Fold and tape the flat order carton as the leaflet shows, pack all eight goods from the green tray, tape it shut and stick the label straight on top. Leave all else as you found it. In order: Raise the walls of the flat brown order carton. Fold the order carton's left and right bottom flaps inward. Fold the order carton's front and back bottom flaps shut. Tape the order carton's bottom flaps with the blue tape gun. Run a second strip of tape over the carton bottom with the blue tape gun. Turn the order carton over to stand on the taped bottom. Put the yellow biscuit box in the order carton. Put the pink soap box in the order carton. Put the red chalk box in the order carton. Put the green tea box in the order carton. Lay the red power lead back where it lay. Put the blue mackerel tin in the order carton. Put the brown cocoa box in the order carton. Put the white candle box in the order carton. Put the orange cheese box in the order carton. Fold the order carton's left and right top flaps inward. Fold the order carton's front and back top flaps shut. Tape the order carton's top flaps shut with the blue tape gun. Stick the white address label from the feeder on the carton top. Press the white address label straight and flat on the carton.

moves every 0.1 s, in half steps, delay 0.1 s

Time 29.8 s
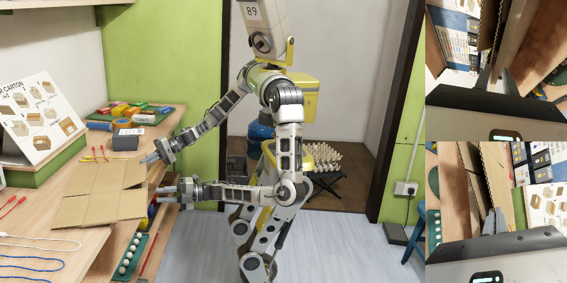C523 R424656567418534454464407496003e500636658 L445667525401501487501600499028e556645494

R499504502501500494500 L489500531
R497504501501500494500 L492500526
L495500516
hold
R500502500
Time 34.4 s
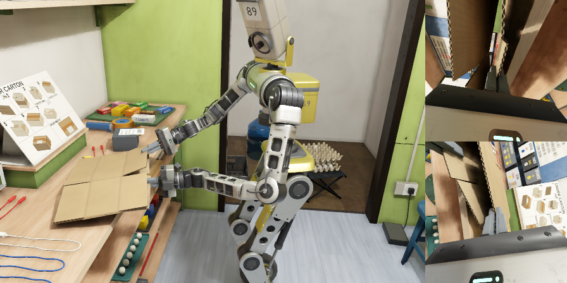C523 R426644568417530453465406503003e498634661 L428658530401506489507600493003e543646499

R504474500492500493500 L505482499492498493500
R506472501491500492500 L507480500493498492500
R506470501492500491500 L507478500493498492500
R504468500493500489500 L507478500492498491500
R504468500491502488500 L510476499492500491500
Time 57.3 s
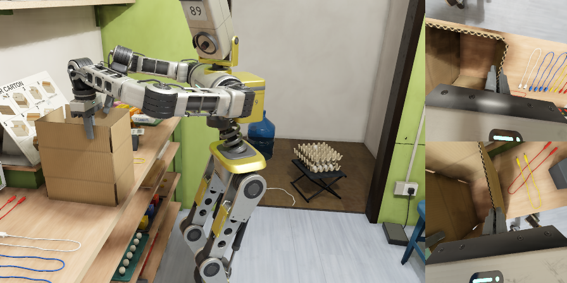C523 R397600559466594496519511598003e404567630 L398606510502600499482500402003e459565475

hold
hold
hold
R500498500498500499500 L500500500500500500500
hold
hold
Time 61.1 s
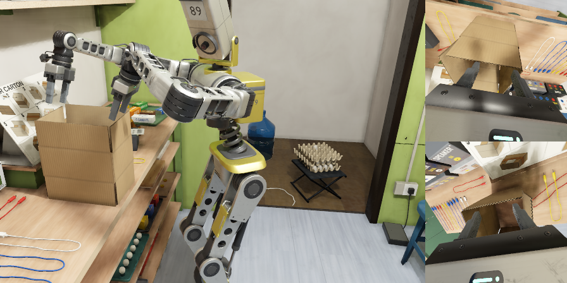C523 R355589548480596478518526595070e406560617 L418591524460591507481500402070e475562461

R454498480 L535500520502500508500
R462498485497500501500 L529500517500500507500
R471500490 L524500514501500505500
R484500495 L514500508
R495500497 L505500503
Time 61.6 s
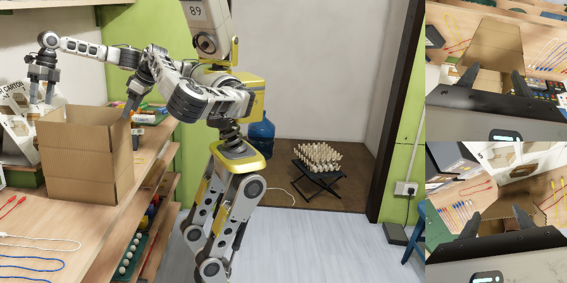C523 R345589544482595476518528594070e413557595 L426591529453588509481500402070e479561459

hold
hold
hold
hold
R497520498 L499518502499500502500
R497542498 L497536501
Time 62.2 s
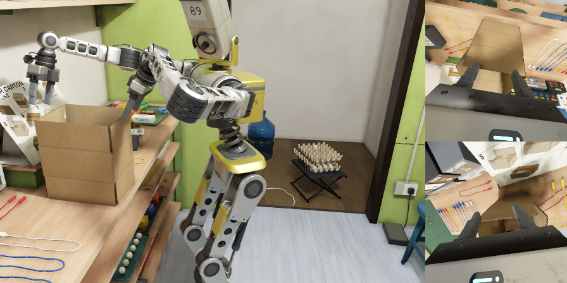C523 R344589544481595476518528594070e413557594 L426591529453588509481500402070e479561459

R498552499 L494544499501500503500
R502550501 L491542499
R507538500 L492532502501500503500
R508524498 L487520502
R516512496 L482508503
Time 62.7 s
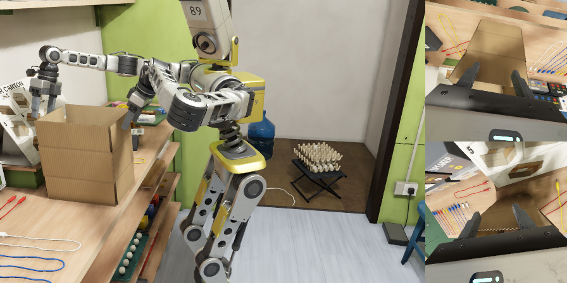C523 R345602544481595476518528594070e407566605 L423602529451587509481500402070e478567459

R524504495 L475502504e489494507
R521500496 L479500504
R514500499502500501500 L485498503501500503500
R510498499 L487500502
R508498498503500502500 L487500502
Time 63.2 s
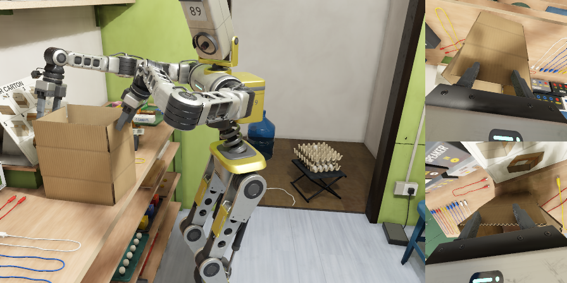C523 R350602543480595477518527595070e406567609 L419602530450586509481500402070e476567460

R511498497505500503500 L486500504499500502500
R514500496505502503500 L485500503501500503500
R515500497505502503500 L482502503501500503500
R518500497507502504500 L477502503500498504500
R523502497508502507500 L475506504501498505500
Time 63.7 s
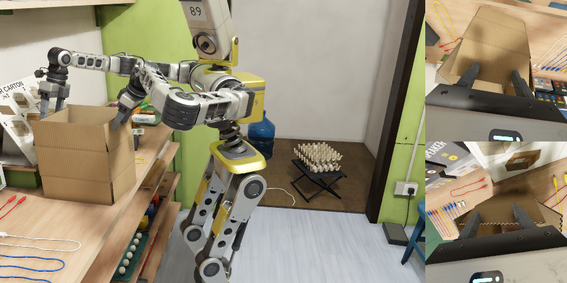C523 R353602543476595482518523596070e406567610 L414602531449586509481499402070e473567462

R526504494509502505500 L472508505501500505500
R527508493507502504500 L472510505501500505500
R526510492507502504500 L472514505501498505500
R526516494509500501500 L473516503501498505500
R526516494508500498500 L476516502
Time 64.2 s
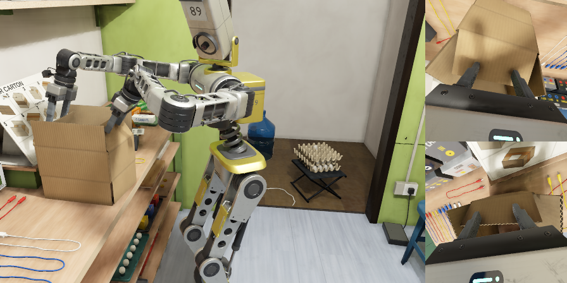C523 R358603541471595489518517597070e406567611 L408605532446584511481500402070e471569463

R516512496 L485510503
L492504502501498503500
R503506499 L496502500
hold
hold
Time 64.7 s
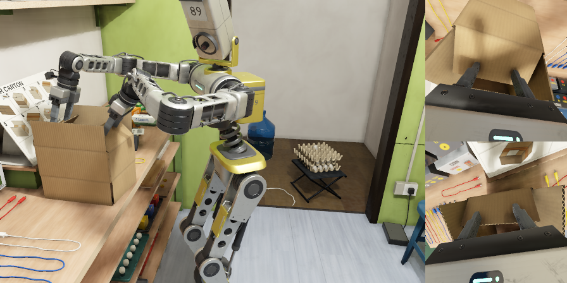C523 R361605541471595491518514597070e406567610 L406607533445583511481500402070e470571463

hold
R502506497501500498500 L494502499
R502508497502500497500 L490504497
R505510496 L488506497499498502500
R505510496502502497500 L486508496
R503510495e502496492 L486508496
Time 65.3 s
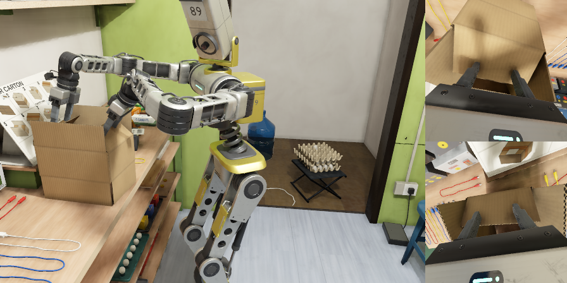C523 R361605541472596493518513598070e406567608 L405608532444582511481500402070e470572464

R503510495501500498500 L488508497501498503500
R505512496501500498500 L489508498
R507514495502500497500 L489508498
R507514495504500498500 L489508498499496502500
R508514498504500498500 L492508498
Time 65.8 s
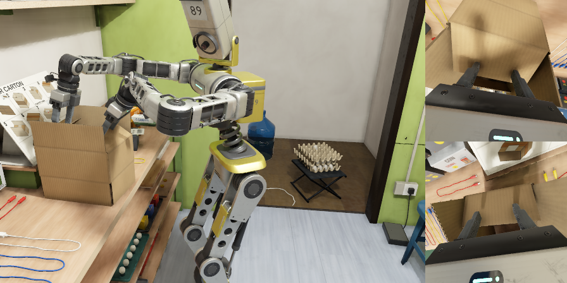C523 R363607540473596495519510598070e407567607 L402610532443582511481500402070e469573464

R508514498 L494508499501498503500
R506516497501500498500 L494510499
R506516497504500498500 L494510499
R505514499 L494510499499498502500
R505514499504500498500 L493512500
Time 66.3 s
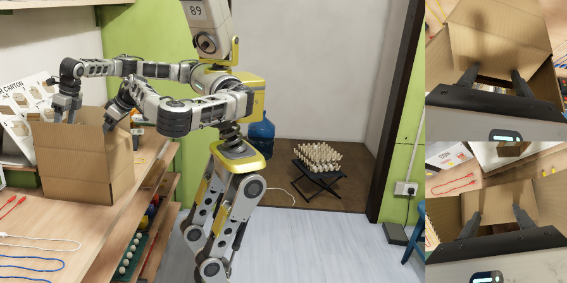C523 R364610539474597499519506598070e407568606 L402611532442581511482500402070e469574464

R505514499 L493512500499500502500
R505516499503502499500 L494510499499500502500
R505516499503502499500 L495510497499498502500
R505514499504500498500 L495510497501498503500
R504514498 L495512497
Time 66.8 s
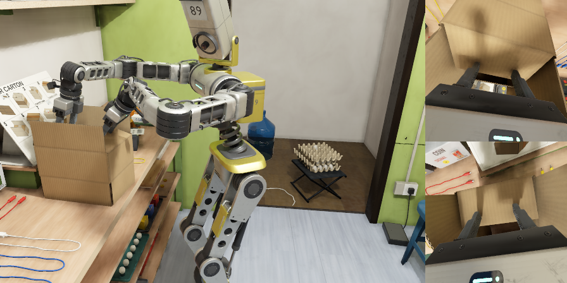C523 R365613539474597501519504598070e407569604 L401613532441580511481500402070e469575464

R504516498502500497500 L497512498499498502500
R503516499504500498500 L497510498
R503516499 L497510498499500502500
R503516499503500499500 L497512498
R503516499 L497512498
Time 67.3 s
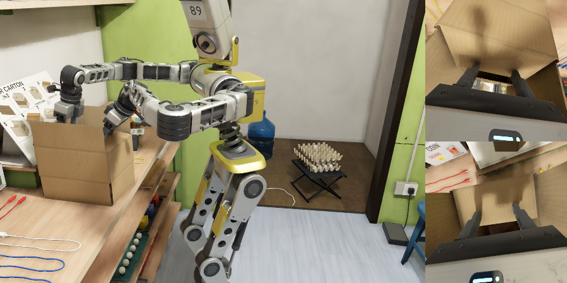C523 R366616539475597504519501598070e407570603 L400615532440579512481500402070e469576464

R501516498 L497512498499498497500
R500516500 L498514499498498496500
R500516500 L498514499
R500516500 L498514499499500495500
R498516499 L498514499
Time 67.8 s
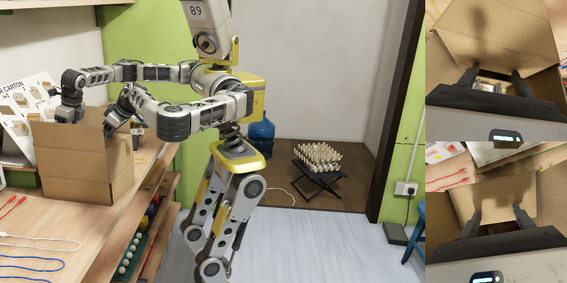C523 R366619539475597505519500598070e407572603 L400617532440580511482500402070e469577464

R497518501 L498516499
R497518501 L501516498500500496500
R496516500 L501516498499500495500
R496514500 L501516498499500495500
R495514501 L504518500499500495500
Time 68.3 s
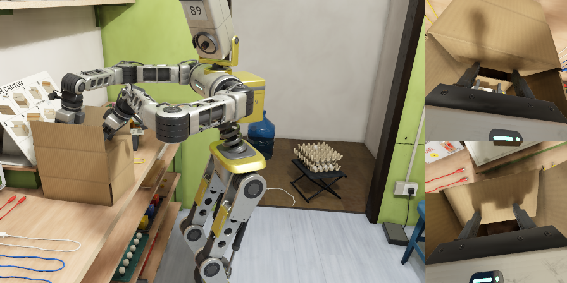C523 R366622539475597505519500598070e407574603 L400620532443582510482499402070e468578465

R493516500 L504518500501500494500
R493516500 L504518500501500494500
R493514500 L505516499500498493500
R492514502 L507516500
R490514501 L507516500500500496500
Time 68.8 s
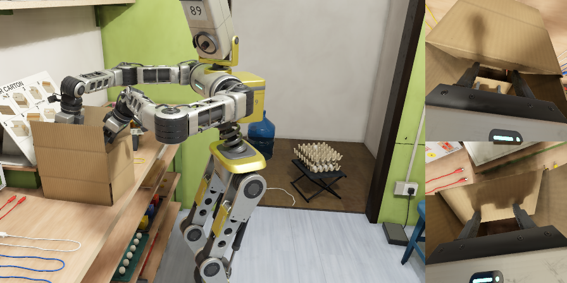C523 R365625539475597505519500598070e407575602 L401623532447584509482499402070e467579465

R490514501 L508516498500500493500
L505512499
hold
L503506499501500498500
hold
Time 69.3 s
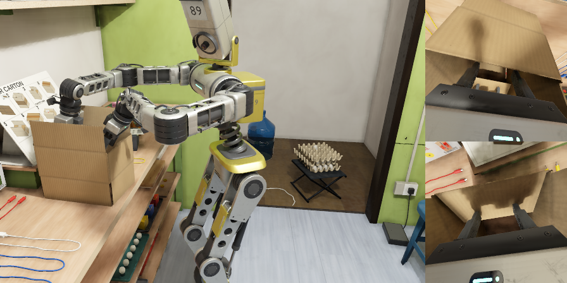C523 R364626539476597505519500598070e407576602 L401625532449585508482499402070e467579466

hold
R496498500 L503498502503500499500
R497492498497500501500 L502492504503500502500
R499486497 L498486503502500504500
R501484498 L495484501501500505500
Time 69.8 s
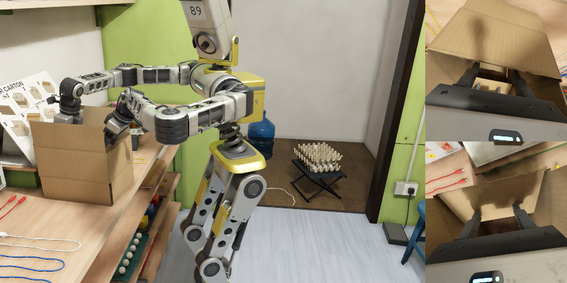C523 R364625539475597504519500598070e407576602 L401624532447584510481500402070e468579465

R503484499 L495482501501500505500
R503482499 L497482501503500506500
R503480499e501482503 L498482499503500506500
R503480499 L498484499501500505500
R503486499 L500490500500500504500
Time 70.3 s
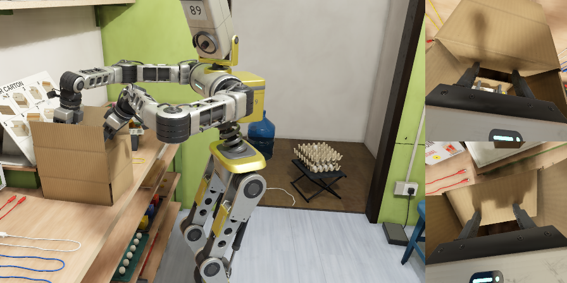C523 R365619539475597504519501598070e407572603 L400618533442581511481500402070e469577464

hold
L500500500
hold
hold
R498484499500498500510 L504484498502496497480
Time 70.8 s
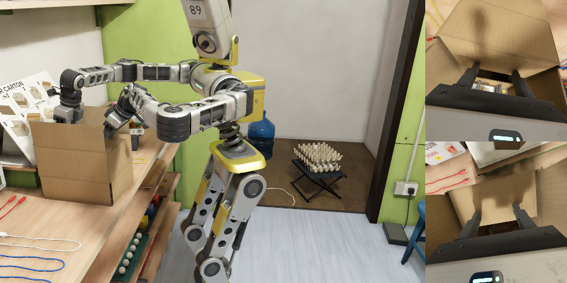C523 R365618539475597504519501598070e407571603 L400617533441580511481500402070e469577464

R498466499499496502500 L506466497503492495500
R500456500499494502500 L509456496506490494500
R501454503499492502500 L510454494506490494500
R502452501498492503500 L509454492505488491500
R502450501498490503500 L508456493505486491500
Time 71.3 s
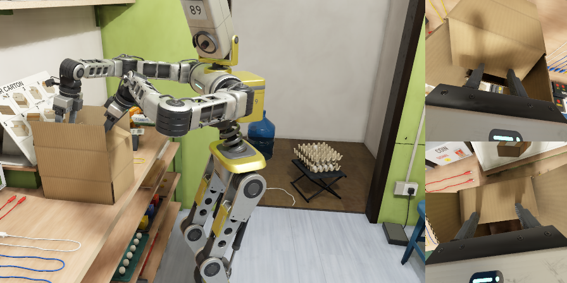C523 R365607539473596501513502599080e407566604 L403606531445583509491505401050e469571464

R501456503498488503500 L505462496506486490500
R501462503497488505500 L501470494507484488500
R504468505497484505500 L499474490509482489500
R505470507496480507500 L500476488510480487500
R506470510493476508500e495484541 L498476487511478485500
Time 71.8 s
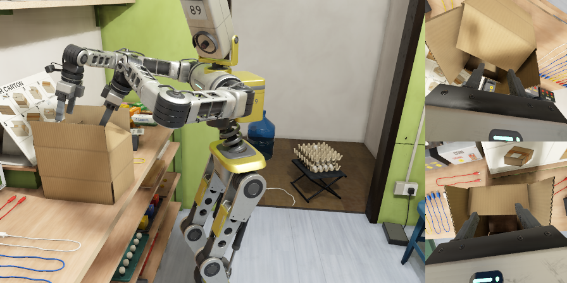C523 R366597540469595495498505600080e407562609 L404598529453588508508513401050e468567466

R508470514493474508500 L496478486509476484500e495482509
R512472516495470509500 L498478483510474483500
R515474518494468510500 L498480480513472482500
R516478521492466509500 L496484479513470482500
R515480522492466509500 L495484481513470482500
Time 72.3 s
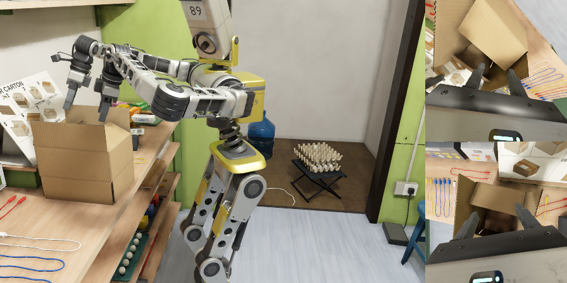C523 R369590544464591481472509596080e405560620 L403592524465593507532519407050e467563468

R517486523492466509500 L495486481513472482500
R519490523494466510500 L494490478514472480500
R521494524494466510500 L494496478512472479500
R523496525492468509500 L494498478511474481500
R525498528493470508500 L492500477510474483500
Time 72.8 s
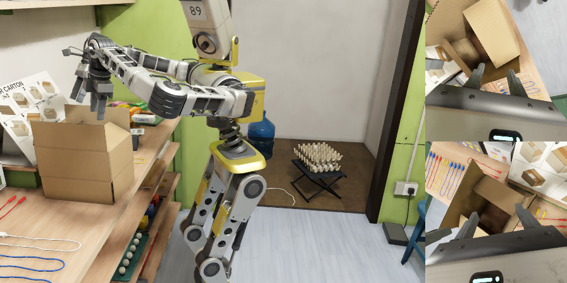C523 R375586551465585461440511579080e405564640 L401590518482598512561521424050e464562470

R530500531495468509500 L492500474512474484500
R534502533494468510500 L490502473512474484500
R534504533492468509500 L488500472512474484500
R533504531493470508500 L488500472513474482500
R532502528495470509500 L488502472510474483500
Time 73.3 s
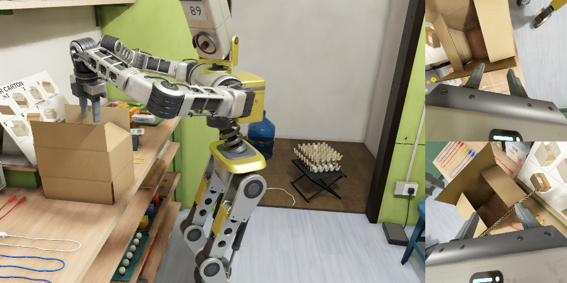C523 R384587560471579446418509557080e410571656 L398590511494598520581517444050e463563472

R533504523495472509500 L488502472510474483500
R530506520493474508500 L490502473511476485500e493496508
R525506512494476506500e518510533 L491502479510478487500
R521508507496478507500 L492502482508480486500
R517516503497480505500 L493504484508482486500
